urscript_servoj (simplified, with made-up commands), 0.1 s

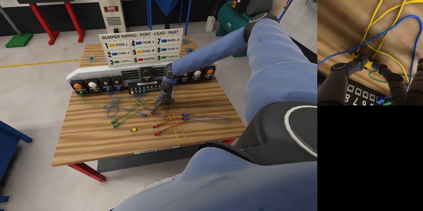R joints 83 56 -123 104 -45 -24 33, 697 -428 882, 24 -6 -97, -14 99 -9, 65, tips 0 -17 177, 15 126 155, -15 15 179. Torso joints 944. Base. Head -30 53. Camera 121 -47 1752, 52 -30 -80, -51 -86 0
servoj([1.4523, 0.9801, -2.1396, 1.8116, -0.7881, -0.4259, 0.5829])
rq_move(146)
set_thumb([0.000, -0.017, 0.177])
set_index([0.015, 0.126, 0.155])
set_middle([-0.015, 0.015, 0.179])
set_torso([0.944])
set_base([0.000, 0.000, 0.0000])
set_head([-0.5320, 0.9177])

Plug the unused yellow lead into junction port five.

servoj([1.4510, 0.9801, -2.1398, 1.8098, -0.7861, -0.4248, 0.5816])
rq_move(170)
set_thumb([0.000, -0.011, 0.174])
set_middle([-0.015, 0.005, 0.174])
set_base([0.000, 0.000, -0.0001])
